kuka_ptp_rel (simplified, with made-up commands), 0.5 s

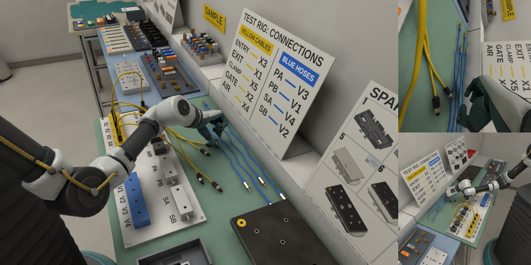R joints 7 24 84 -10 -50 -7, 487 -502 892, 3 -62 -79, 100 5 0, 9, tips 18 30 106, 18 64 108, 6 44 74, -10 40 66, -21 39 60. Torso joints 446. Base. Camera -165 -668 1480, 72 27 -64, 35 -94 0

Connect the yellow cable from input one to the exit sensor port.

PTP_REL {A1 -2.30, A2 1.92, A3 2.19, A4 8.78, A5 3.97, A6 -9.22}
